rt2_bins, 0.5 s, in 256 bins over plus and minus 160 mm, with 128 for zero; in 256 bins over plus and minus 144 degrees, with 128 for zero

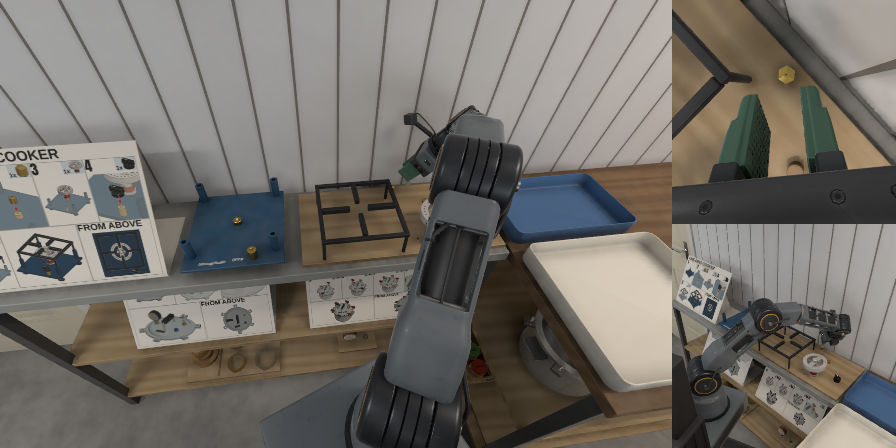R 524 -348 897, 47 35 -81, 58 -81 -1, 26. Base. Head -27 47. Camera 11 130 1408, 61 -31 -73, -45 -89 0

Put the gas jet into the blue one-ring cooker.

0 151 145 88 127 128 128 185 128 128 128 128 128
